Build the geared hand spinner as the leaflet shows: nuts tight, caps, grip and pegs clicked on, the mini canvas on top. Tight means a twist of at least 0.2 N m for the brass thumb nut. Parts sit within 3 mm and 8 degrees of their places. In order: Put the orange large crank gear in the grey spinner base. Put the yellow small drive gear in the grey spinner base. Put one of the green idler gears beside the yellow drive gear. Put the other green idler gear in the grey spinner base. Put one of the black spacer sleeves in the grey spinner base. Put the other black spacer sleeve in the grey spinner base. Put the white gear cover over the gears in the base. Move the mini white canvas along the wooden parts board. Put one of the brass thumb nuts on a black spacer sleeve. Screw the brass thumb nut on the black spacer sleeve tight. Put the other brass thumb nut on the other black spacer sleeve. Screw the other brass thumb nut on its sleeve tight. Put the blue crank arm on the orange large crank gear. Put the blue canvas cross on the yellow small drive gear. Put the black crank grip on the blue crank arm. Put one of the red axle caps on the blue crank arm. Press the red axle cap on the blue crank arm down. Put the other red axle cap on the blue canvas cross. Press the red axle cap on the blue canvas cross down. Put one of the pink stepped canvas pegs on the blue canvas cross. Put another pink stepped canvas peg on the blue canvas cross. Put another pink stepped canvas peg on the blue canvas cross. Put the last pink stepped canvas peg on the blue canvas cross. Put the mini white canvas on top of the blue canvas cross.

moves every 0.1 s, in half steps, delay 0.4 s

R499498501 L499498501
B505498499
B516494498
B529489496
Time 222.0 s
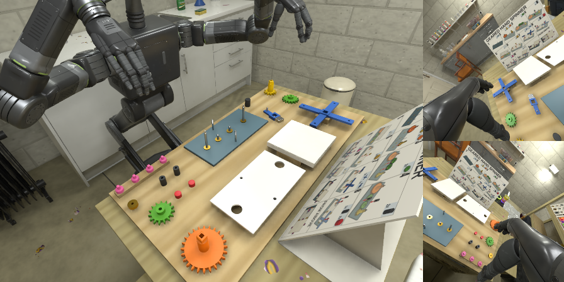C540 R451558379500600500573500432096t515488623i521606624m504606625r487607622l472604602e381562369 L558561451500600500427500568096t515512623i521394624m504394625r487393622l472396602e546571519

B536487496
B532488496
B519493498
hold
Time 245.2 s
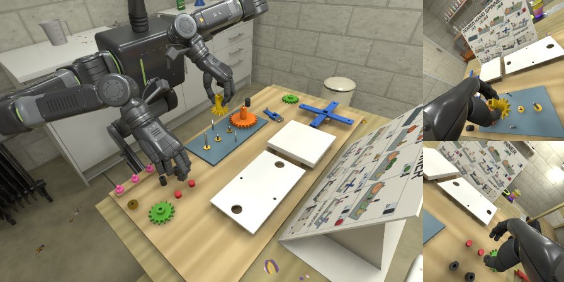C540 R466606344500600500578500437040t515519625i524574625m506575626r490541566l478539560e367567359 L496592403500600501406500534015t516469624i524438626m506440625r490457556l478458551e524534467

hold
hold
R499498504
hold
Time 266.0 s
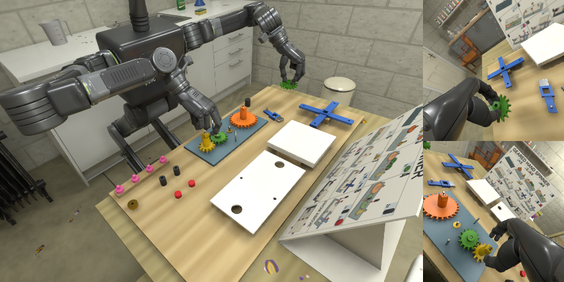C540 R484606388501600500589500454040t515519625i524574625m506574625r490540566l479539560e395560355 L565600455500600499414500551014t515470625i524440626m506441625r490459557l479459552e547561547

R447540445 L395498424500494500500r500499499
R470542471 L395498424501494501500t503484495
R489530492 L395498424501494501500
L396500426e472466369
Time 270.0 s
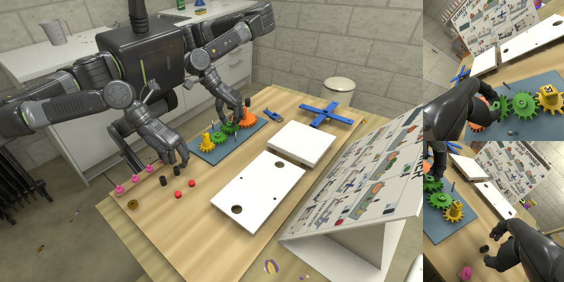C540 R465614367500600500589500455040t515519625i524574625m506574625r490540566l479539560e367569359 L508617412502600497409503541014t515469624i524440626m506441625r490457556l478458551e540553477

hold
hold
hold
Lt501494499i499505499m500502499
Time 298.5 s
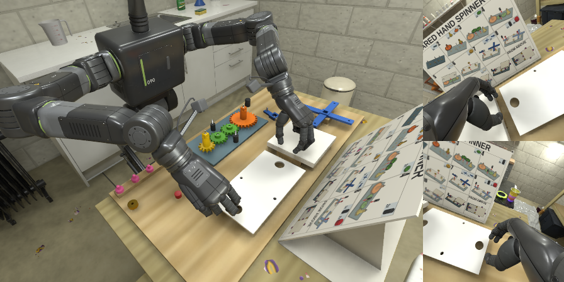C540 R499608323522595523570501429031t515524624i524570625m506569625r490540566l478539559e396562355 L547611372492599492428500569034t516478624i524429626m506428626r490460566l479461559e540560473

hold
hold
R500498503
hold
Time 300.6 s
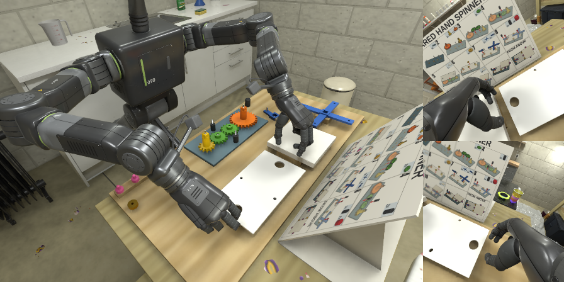C540 R499611321523595523572500431031t515524624i524570625m506569625r490540566l478539559e396564355 L547611372492599492428500569052t515496626i520407627m505451604r490460566l479461559e540560473

Lm500500498
Ri500502500 Lt501500500
Rt500493501i499510502m500492495
Rt500480502i496522502m499481480
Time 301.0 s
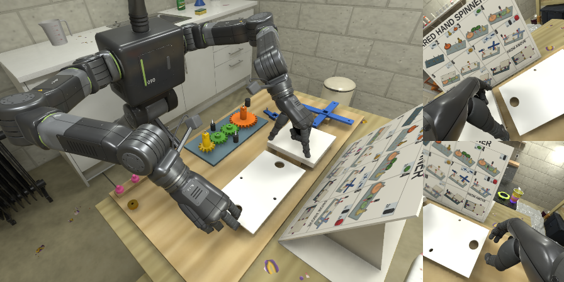C540 R499611321523595523572500431031t515524624i524570625m506569625r490540566l478539559e396564355 L547611372492599492428500569070t514513623i515399625m506457575r490460566l479461559e540560473

Rt500470500i496529499m500475462
Rt501472497i495525496m501483462
Ri495514496m501494472
Rm500499489
Rm500500495
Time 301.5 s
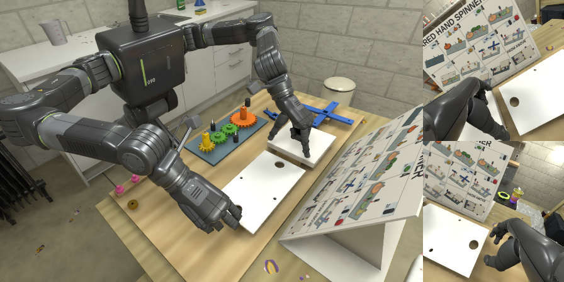C540 R499611321523595523572500431045t514510626i521587628m505554611r490540566l478539559e396564355 L547611372492599492428500569070t515512623i515399625m506456574r490460566l479461559e540560473

Rm500501498
Rm500501498
hold
hold
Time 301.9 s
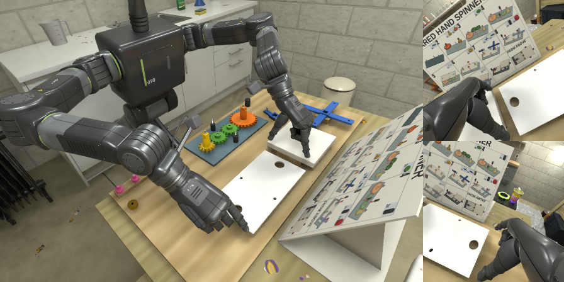C540 R499611321523595523572500431072t515488623i516606623m506543576r490540566l478539559e396564355 L547611372492599492428500569070t515512623i515399625m506456574r490460566l479461559e540560473

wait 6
R503508506t499508501i499490502 L497510500t500492501i500502500
R506518508t499510501i499489502 L494520497t500490501i500504500
R506528508t500509501i500491501 L493530499
R503528506t500504501i500496501 L497528500t500495501i500499499
R499528504t500508501i500492501m500500498r500500498l500500499 L500528503t500498500i500497498
R499526504t500501500i500499500m501500500r499500500l500499500 L500526503i500496498
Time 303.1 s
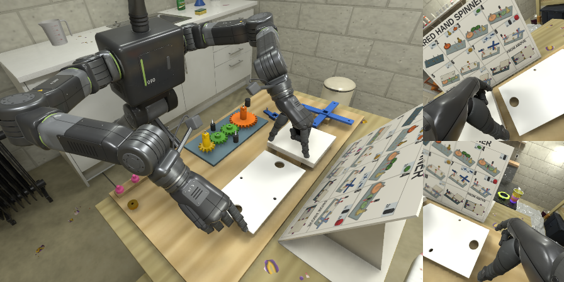C540 R499613322523595523572500431061t515495624i515598625m506544575r490540566l478539559e396564355 L547613372492599492428500569060t515506624i515404627m506456574r490460566l479461559e540561473

R500524503i500502499r500500501 L500524503t500498500i500493498
R500520503m500500501r500500501 L500520503t500492501i500499500m500500498r500500499l500500499
R501514504i500502500l501500500 L499516501t499500500i500496498m501500500r500500501l500500501
R504508507 L497508500m500500501r500500501
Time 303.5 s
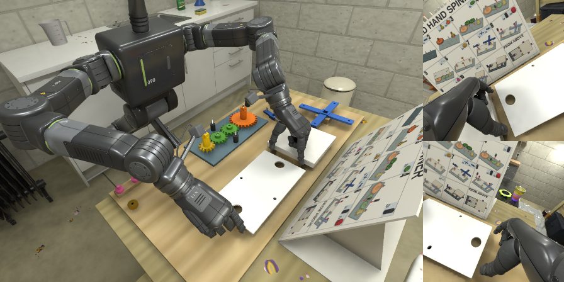C540 R499619322523595523572500431050t515502625i515590626m506544574r490540565l478539559e396567354 L546619371492599492428500569054t516501624i515407627m506456574r490460566l479461559e540564472

R509502511 L494502497m500500501l500500501
R510500513 L491498494t500502500
R509498514 L490498493
R509496514 L491498494e491496489
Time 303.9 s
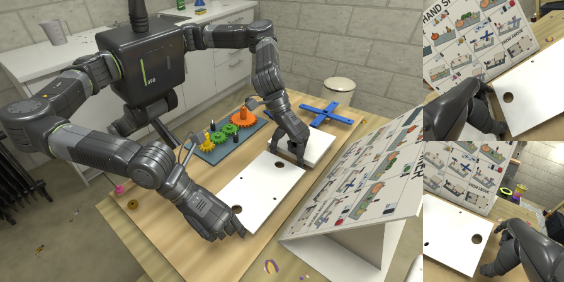C540 R500622322523595523572500431055t515499624i515595625m506544574r490540566l479539559e397568354 L546623371492599492428500569052t515499625i515406627m507456574r490460566l479461560e540566472

L491498497t501495500i500496499m500500499r500500499l500500499
R506496508 Lt502489501i501502501m500500497r500500497l500500497
Lt502484501i501507501l501500497
Rt503500500i503499500 Li501509501m500500497r500500497
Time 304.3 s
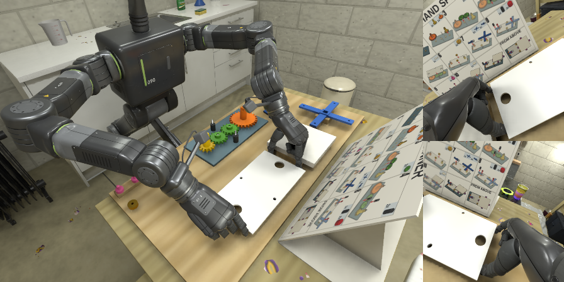C540 R501623324523595523572500431055t514499624i514595625m506544574r490540566l479539559e398568354 L545623370492599492428500569054t514501624i515407627m506456574r490460566l479461560e539566471

Li501508501m500500497r500500497l501499497
Rt504500500 Lt502498500i501505500m500500497r500500497
Lt502503500i501501499m500500497r500500497l500500498
R504488507t504500500 L494490500494502506500t502507500i501497499m500500497r500500497l500500498
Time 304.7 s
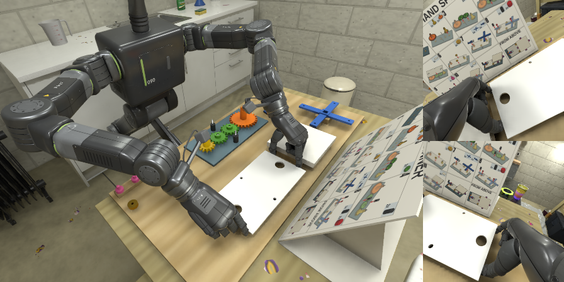C540 R501623324523595523572500431055t513499624i514594625m506544574r490540566l479539559e398568354 L545623370492599492427500569039t513488625i514411628m506456571r490460563l479461557e539565470

R504476507 L496478501483502514500t502508500i501495499m500500497r500499498
R504456510t504501501 L497460506476502521500t503508500m500500499r499498500
R504440513t505501501 L499442510476500521500i502496499m500500502l500500501
R497426525i503500501e494466503 L493428521482500519500t503505499i502496499m500500503r500500502l500500502
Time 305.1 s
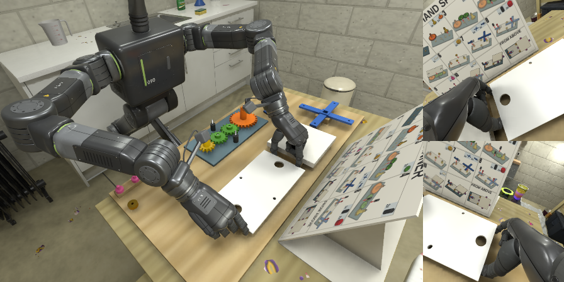C540 R501623324522595523572500431055t513499624i515594625m506544574r490540566l479539559e398568354 L545623370491599491427500569039t512489625i514414627m506456567r490460560l479460554e539566471

R490420544 L485420538m500500503r500500503l500500503
R482428569 L475428562496502504500t503504500m500500503e523462562
R477444592t504500500 L467446585i501497500r500500502l501501502e525462572
R474464606t501503500i500496500 L464466599t503503500m500500502r500501502
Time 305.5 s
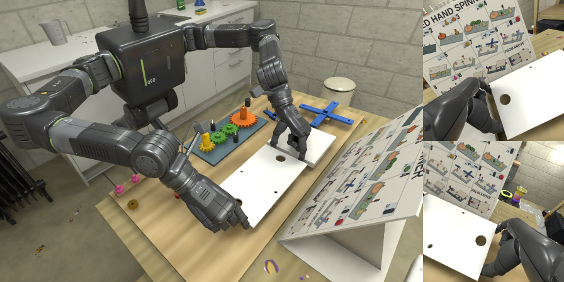C540 R501614325523595523572500431055t514499625i515594625m506544574r490540566l479539559e397564355 L545614371480595478427500569047t512495625i514410626m506456568r490459560l478460554e544565478

R473476613t501508501i500491501m500500497r500500498l500501498 L463478606
R471482615t501513501i501486501r500500497l500500497 L464482608m500500501l500500501
R470484613t501509501i501491501m500500497r500500497l501500497 L464486608m500500501r500500501
R470484613t501502500i501498500m500500497r500500497l501500497e479482507 L463486606i501498500e511492589
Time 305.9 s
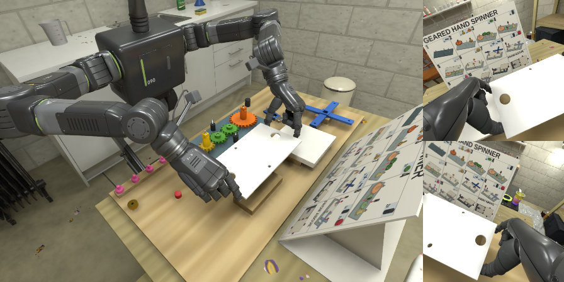C540 R497604339523595523572499431054t515500625i515594626m506544574r490540566l479539559e389558356 L540604385478595476427501569050t512497625i514408626m506456571r490459563l479461557e549559492

R470484613t501496500i501503500m500500497r500500497 L463486606m500500501e506492590
R470488613t501495500i501504500m500500497l500501498 L464488608e501496588
R468494612t502495500i502504500r500501499 L465494606e498504588
R472506602t502495499m501500500l500500501 L467508596e495510579
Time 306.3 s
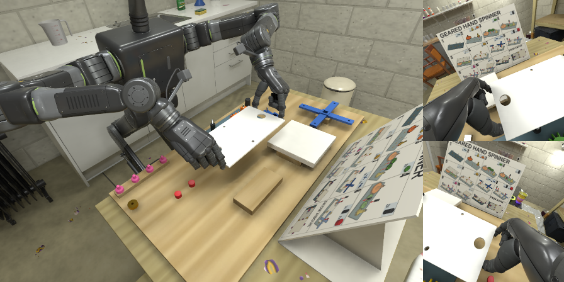C540 R491601359523595523572499430041t514509625i514586626m506544571r490540563l479539556e383556357 L534601405478595476427501569052t511499624i514407626m506456572r490460564l479461558e552558509

R477526586i502502500m500500502r500501501 L472528579e495516568
R483540560r500500502l500500502 L479542555
R492544534t502497500i502502500m500500502r500500502l500500502 L487544530
R497532514m500500502r500500502 L492532509
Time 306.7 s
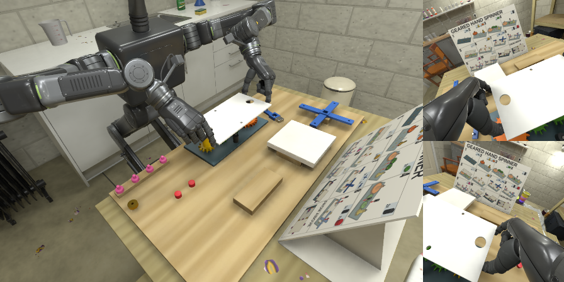C540 R485601379523595523572499430048t513505625i514591626m506544568r490541561l479540554e381553358 L528601424478595476427501569052t511499624i514407626m506456573r490460565l479461558e552558526

Ri501501500 L493516501
Rm500500502r500500501l500500501 L494504500
R500498506
Rr500500501
